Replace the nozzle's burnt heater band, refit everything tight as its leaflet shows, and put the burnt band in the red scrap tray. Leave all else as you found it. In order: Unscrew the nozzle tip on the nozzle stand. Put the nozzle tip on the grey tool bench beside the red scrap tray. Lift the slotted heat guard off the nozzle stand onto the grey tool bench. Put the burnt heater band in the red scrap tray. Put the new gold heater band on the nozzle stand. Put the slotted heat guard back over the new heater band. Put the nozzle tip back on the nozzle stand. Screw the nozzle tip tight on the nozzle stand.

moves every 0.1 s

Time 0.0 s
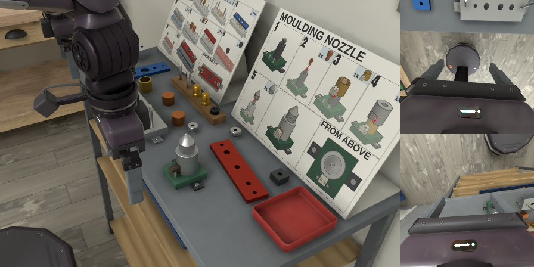C537 R470608365500600500457500590110e406519331 L420614467500600500543500410110e383521528

R498499500500500500496 L498499501
R499499503
R501500507500500500493e507495507 L499499500
R504500513e510489512
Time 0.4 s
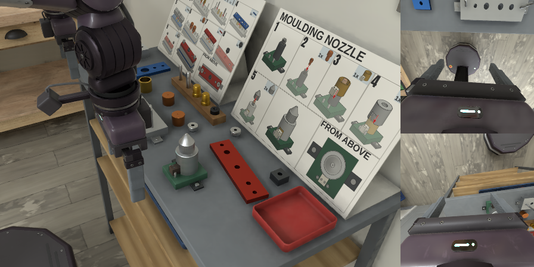C537 R471608367500600500457500590110e407518332 L420614467500600500543500410110e383521528

R507500519500500499489e514486517
R509501525
R510501529500500500496 L498500501
R512501531
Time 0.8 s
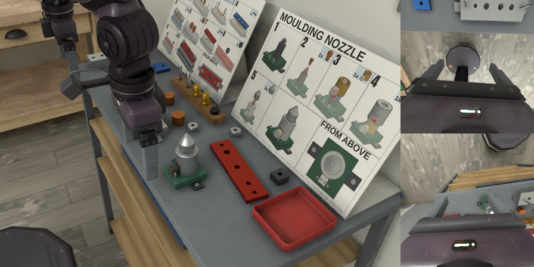C537 R475609376500600500457500590095e414513340 L420614467500600500543500410110e383520528

R512502531500500500497
R511502529
R509501526501500499496
R506500520
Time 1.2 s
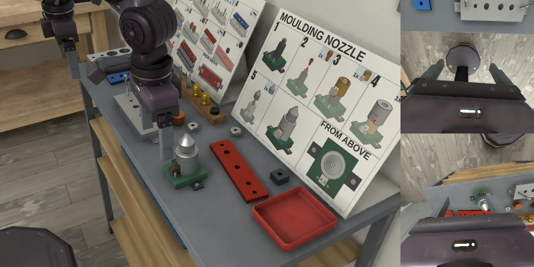C537 R481610390500600500457500590088e422511350 L420614467500600500543500410110e383520527

R503500514
R501500508
hold
R499499501500500500500
